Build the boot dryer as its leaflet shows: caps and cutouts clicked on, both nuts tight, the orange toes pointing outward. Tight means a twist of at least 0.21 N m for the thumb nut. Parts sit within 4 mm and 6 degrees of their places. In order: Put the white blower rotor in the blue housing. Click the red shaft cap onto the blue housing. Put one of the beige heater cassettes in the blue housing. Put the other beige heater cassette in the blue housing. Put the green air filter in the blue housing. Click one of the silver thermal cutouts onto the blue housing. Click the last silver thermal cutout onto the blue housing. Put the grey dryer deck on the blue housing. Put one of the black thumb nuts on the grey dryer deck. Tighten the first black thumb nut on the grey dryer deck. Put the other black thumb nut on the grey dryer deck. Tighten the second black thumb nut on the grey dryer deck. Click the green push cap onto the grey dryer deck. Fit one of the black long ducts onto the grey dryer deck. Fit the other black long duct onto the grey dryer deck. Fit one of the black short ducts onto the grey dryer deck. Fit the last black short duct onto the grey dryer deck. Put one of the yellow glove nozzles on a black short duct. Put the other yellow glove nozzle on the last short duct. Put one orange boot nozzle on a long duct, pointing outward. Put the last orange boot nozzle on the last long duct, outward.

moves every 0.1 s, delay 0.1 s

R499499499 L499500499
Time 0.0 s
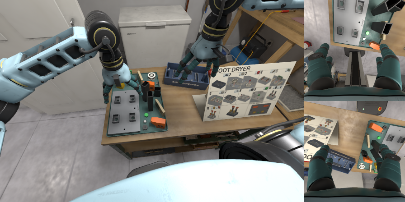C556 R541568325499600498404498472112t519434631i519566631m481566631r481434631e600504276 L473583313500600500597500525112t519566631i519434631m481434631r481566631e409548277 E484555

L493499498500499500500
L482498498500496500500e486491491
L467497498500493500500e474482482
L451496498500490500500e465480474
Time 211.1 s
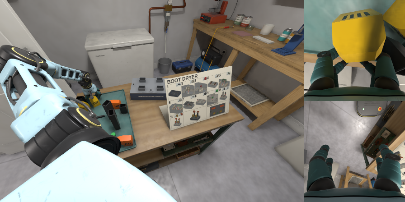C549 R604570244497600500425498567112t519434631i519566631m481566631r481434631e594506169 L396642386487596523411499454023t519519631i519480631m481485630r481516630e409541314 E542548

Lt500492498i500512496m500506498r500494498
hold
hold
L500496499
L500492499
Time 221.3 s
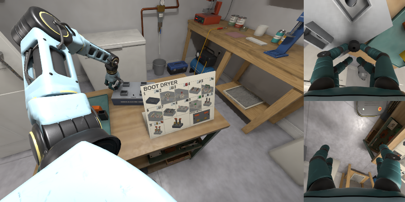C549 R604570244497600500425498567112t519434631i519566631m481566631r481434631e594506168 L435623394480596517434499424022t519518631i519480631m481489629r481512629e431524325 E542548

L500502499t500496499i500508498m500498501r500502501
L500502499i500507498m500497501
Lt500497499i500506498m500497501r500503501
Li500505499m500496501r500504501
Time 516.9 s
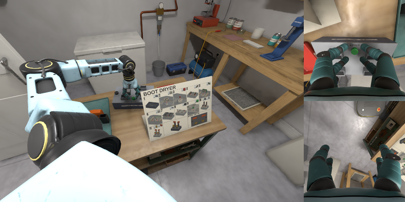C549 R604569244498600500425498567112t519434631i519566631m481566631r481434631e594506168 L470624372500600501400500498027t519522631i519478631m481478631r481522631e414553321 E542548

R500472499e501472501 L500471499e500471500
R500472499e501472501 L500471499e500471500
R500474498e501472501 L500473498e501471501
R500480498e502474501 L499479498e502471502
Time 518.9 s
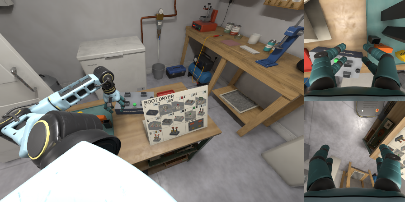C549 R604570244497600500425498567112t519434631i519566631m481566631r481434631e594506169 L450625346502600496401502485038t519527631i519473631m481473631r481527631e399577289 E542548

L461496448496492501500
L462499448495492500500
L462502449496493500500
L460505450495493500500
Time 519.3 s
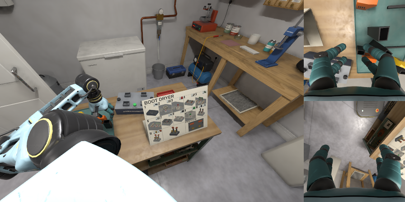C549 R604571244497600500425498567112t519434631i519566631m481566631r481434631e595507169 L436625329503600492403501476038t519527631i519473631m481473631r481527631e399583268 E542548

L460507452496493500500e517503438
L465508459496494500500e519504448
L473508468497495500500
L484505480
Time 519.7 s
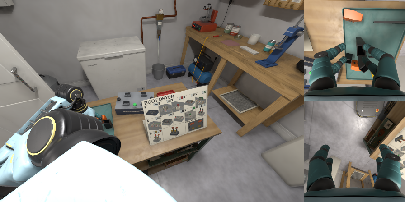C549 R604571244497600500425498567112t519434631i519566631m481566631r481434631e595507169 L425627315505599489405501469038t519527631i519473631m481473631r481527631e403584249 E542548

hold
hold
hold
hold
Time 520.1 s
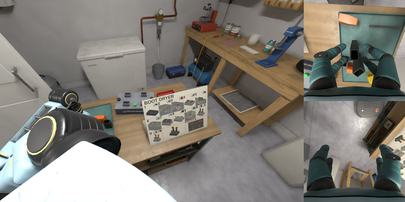C549 R604571244497600500425498567112t519434631i519566631m481566631r481434631e595507169 L422628311505599488405500468038t519527631i519473631m481473631r481527631e405584243 E542548

hold
hold
hold
L500500500
L500501501
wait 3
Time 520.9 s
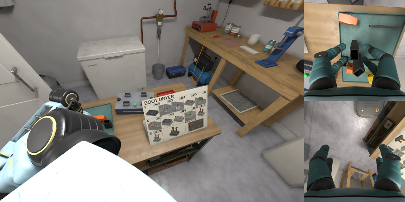C549 R604571244497600500425498567112t519434631i519566631m481566631r481434631e595507169 L422628311504599488405500468038t519527631i519473631m481473631r481527631e405584243 E542548

hold
L500508499500499500500
L500516499
L500523499
L500524500500499500500e507511498
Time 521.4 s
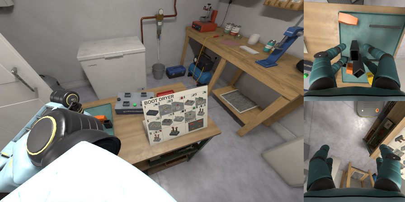C549 R604571244497600500425498567112t519434631i519566631m481566631r481434631e595507169 L422630311505599488406500467038t519527631i519473631m481473631r481527631e406584243 E542548

L500520499e510514498
L500515499e511515498
Le508510498
L500504499
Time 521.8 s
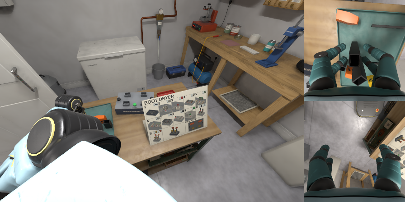C549 R604571244497600500425498567112t519434631i519566631m481566631r481434631e595507169 L422637311505599487406500466038t519527631i519473631m481473631r481527631e408587242 E542548

hold
hold
hold
L499500500t500498500i500503500m500503500r500497500
Lt500495499i500509498m500508498r500491498
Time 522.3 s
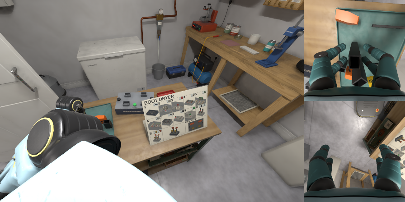C549 R604571244497600500425498567112t519434631i519566631m481566631r481434631e595507169 L422638311505599488406500466038t519527631i519473631m481473631r481527631e409589242 E542548

Lt500498500i500503500m500503500r500497500
Lt500495499i500508498m500508498r500492498
L500500500t500497501i500503501m500503501r500497501
Lt500496501r500496501
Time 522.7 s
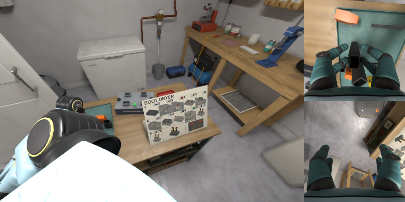C549 R604571244497600500425498567112t519434631i519566631m481566631r481434631e595507169 L421638311505599488406500466027t519523630i519480630m481479630r481521630e409589242 E542548

Lt500497501i500502501m500498501r500502501
Lt500499500i500501500m500502500r500498500
Lt500497498i500506498m500507498r500492497
Lt500494497i500511496m500513496r500486495
Lt500493497i500513495m500515495r500485494
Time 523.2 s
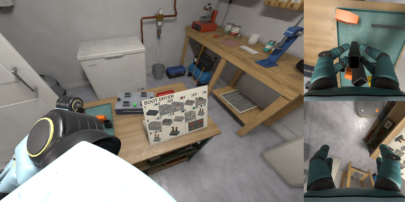C549 R604571244497600500425498567112t519434631i519566631m481566631r481434631e595507169 L422638311505599488406500466021t519520631i519482631m481479631r481521632e409589242 E542548

Li500509496r500486495
hold
Li500501500
hold
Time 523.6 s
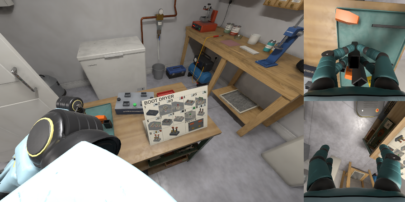C549 R604571244497600500425498567112t519434631i519566631m481566631r481434631e595507169 L422638311505599488406500466002t519512628i519494627m481480631r481519631e409589242 E542548

hold
hold
Lm500514495
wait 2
L499497500
L499494500r500487496
L499488500m500513496
L501482501
L506476506500503500500i500499500
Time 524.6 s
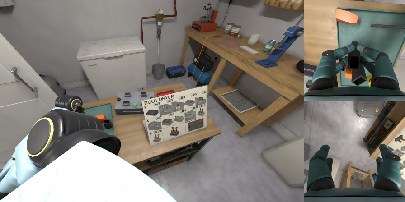C549 R604571244497600500425498567112t519434631i519566631m481566631r481434631e595507169 L421636312505599488406500466002t519512628i519494627m481480631r481519631e409588242 E542548

L513473512500507500500
L522473519500512500500
L529476524500514500500
L533479527500516500500i500501500m500514495r500487495
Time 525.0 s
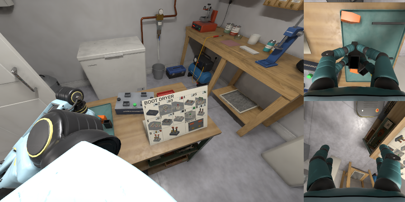C549 R604571244497600500425498567112t519434631i519566631m481566631r481434631e595507169 L426628316504599488404500474003t519512628i519493627m481480631r481519631e406588248 E542548

L534480528500517500500r500486495e484494554
L534479529500517500500e483486558
L533479529500517500500e487483559
L528481531500518500500r500487495
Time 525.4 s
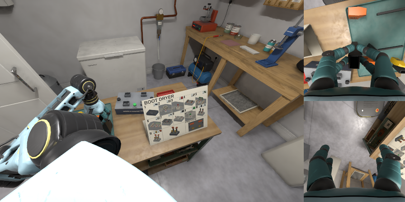C549 R604571244497600500425498567112t519434631i519566631m481566631r481434631e594506169 L436621324500599487400499491002t519512628i519494627m481480631r481519631e401587264 E542548

L521484532500520499500m500513495
L513487534500522499500i500499500
L508489535500523499500
L505490536500523500500m500513496r500487496
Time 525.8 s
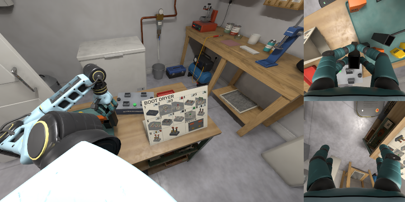C549 R604571244497600500425498567112t519434631i519566631m481566631r481434631e594507169 L443617335498599486401500513002t519512628i519494627m481480631r481519631e399582281 E542548

L503490536501523500500r500487495
L503490537501523500500i500501499
L503489537501523499500m500514495r500486495
L504490538501523500500i500501500
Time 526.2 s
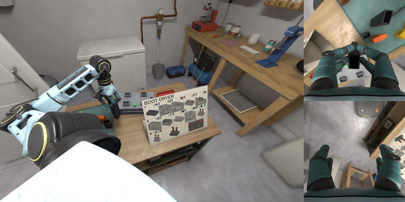C549 R604571244497600500425498567112t519434631i519566631m481566631r481434631e595507169 L444614346495599487407500537002t519512628i519494626m481480631r481519630e401577293 E542548

L503490537501523500500
L502490537501523500500
L501490537501523500500
L501492537502523500500
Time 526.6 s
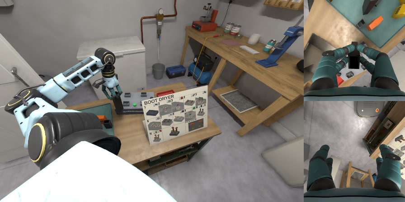C549 R604571244498600500425498567112t519434631i519566631m481566631r481434631e594507169 L445611358492599488419501559002t519512628i519494627m481480631r481519631e403570303 E542548

L502494537502523500500
L502498536501523500500
L502500536501524500500r500487495
L501503536501524500500
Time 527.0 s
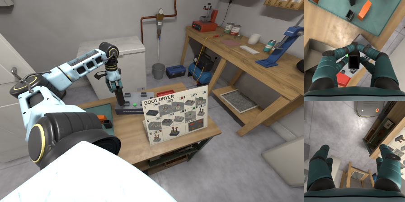C549 R604571244498600500425498567112t519434631i519566631m481566631r481434631e594507168 L446610370489599490437501577002t519512628i519494627m481480631r481519631e407563312 E542548

L501503536501524499500
L501503536502523499500i500499500
L502502536502523500500
L502502536502523500500
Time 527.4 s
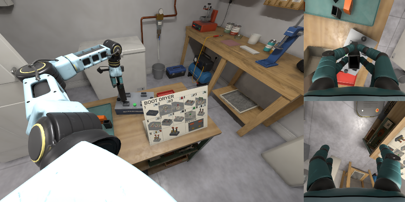C549 R604571244498600500425498567112t519434631i519566631m481566631r481434631e594507168 L447611382488599493458501591002t519512628i519494627m481480631r481519630e412554319 E542548

L503502537501523500500
L503502537501524500500i500501500
L503502536501523500500e536478521
L503502530502519500500e532483517
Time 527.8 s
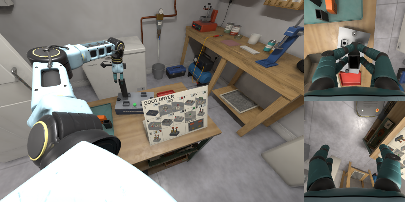C549 R604571244498600500425498567112t519434631i519566631m481566631r481434631e594507168 L448612393487599496482501598002t519512628i519494627m481480631r481519630e421546326 E542548

L502502522502514500500e526488512
L501501513502509500500
hold
Li500499500
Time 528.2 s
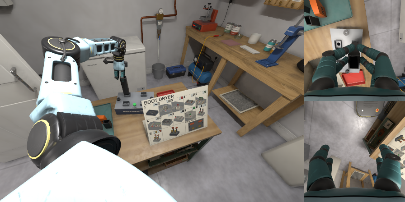C549 R604570244497600500425498567112t519434631i519566631m481566631r481434631e594506168 L448612401486599499498500600002t519512628i519494627m481480631r481519630e430541330 E542548

hold
hold
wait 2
L500498498
L500498497
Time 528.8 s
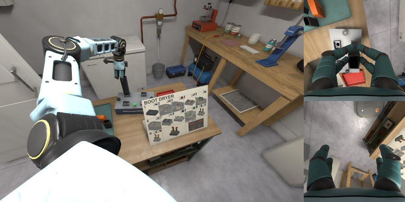C549 R604570244497600500425498567112t519434631i519566631m481566631r481434631e594506168 L448612401486599500499500600003t519512628i519494627m481480631r481519630e431541330 E542548

hold
hold
hold
L501501498499499499500
L501503498
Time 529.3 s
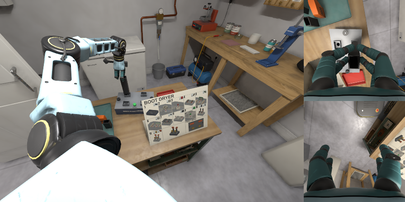C549 R604570244498600500425498567112t519434631i519566631m481566631r481434631e594506168 L448612401486599500499500600003t519512628i519494627m481480631r481519630e430541330 E542548

L502504498499499499500e507498503
L502504499e508496503
L501502499
hold
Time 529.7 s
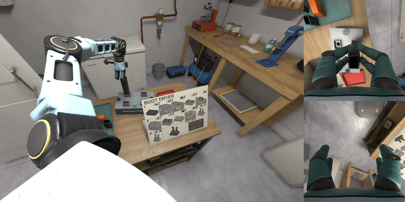C549 R604570244497600500425498567112t519434631i519566631m481566631r481434631e594506168 L449613401487599499498501600003t519512628i519494627m481480631r481519630e432540331 E542548

hold
hold
hold
hold
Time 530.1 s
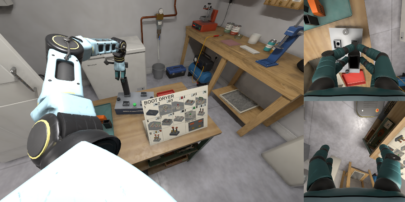C549 R604570244498600500425498567112t519434631i519566631m481566631r481434631e594506168 L449614401487599499498501600003t519512628i519494627m481480631r481519630e432540331 E542548

L500500498
L500502499
L500504498
L500505498
L501505498
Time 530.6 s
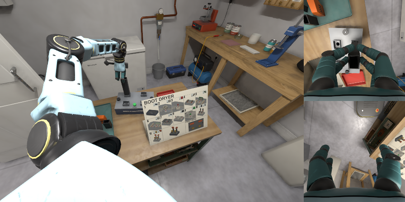C549 R604570244497600500425498567112t519434631i519566631m481566631r481434631e594506168 L449615401487599499498501600003t519512628i519494627m481480631r481519630e432540331 E542548

L501505498
L500505498
L500506498e506498503
L500507499
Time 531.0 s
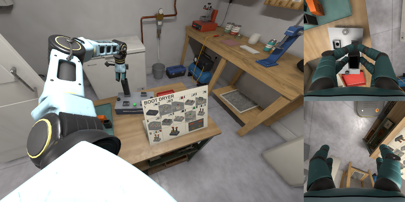C549 R604570244497600500425498567112t519434631i519566631m481566631r481434631e594506168 L449617401487599499498501600003t519512628i519494627m481480631r481519630e433541331 E542548

L500508499
L500508499
L500506498
L500504498
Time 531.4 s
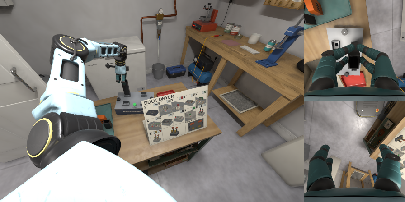C549 R604571244497600500425498567112t519434631i519566631m481566631r481434631e594507168 L449620401487599499498501600003t519512628i519493627m481480630r481519630e434541332 E542548

hold
hold
Lm500513496
Lr500486496
L499502499
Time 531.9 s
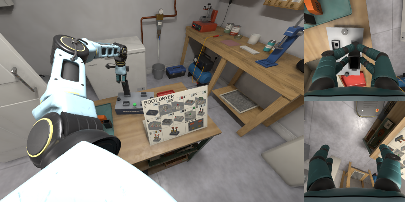C549 R604571244497600500425498567112t519434631i519566631m481566631r481434631e594507169 L449620401488599499498501600003t519512628i519493627m481481630r481519630e435541333 E542548

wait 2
Lt500495498i500507496m500520492r500479492
Lt500490496i500515492m500528487r500471487
L499502499t500490495i500515491m500529486r500470485
Lt500492496i500512493
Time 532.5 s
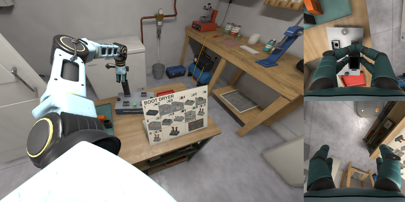C549 R604571244497600500425498567112t519434631i519566631m481566631r481434631e594507169 L449620401488599499498501600000t519509627i519498625m481481630r481519630e435541333 E542548

hold
Lm500529486
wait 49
L499503499
L499504499
L499505499
L499505498
hold
hold
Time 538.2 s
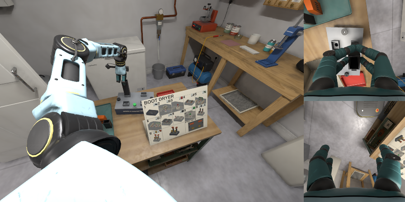C549 R604571244497600500425498567112t519434631i519566631m481566631r481434631e594507169 L449621402488599499497501600000t519509626i519498624m481481630r481519630e435541333 E542548

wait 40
L499502499
L499500499
hold
R499499500 L499500499
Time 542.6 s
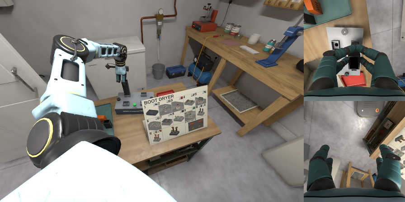C549 R604571244497600500425498567112t519434631i519566631m481566631r481434631e594506169 L449620401488599499498501600000t519509626i519498624m481481630r481519630e434541333 E542548

hold
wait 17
Lt500496498i500506496m500524489r500475489
Lt500506502i500492503m500510497r500490497
Lt500516504i500479506m500496500r500505500
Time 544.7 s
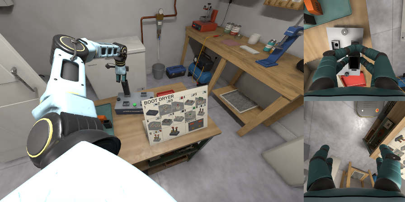C549 R604570244497600500425498567112t519434631i519566631m481566631r481434631e594506168 L449620401488599499498501600000t519509627i519498624m481481630r481519630e434541332 E542548

Lt500517504i500476506m500492501r500508501
Lm500491501r500509501
hold
Lm500497501r500503501
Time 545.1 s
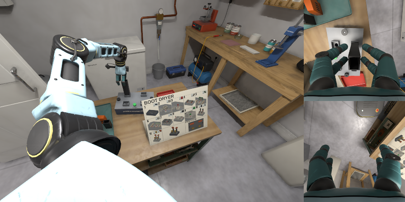C549 R604570244497600500425498567112t519434631i519566631m481566631r481434631e594506168 L449621401487599499498501600034t519526631i519476630m481474631r481526631e434541332 E542548

hold
Lm500501500r500499500
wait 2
L500492499
L500485499
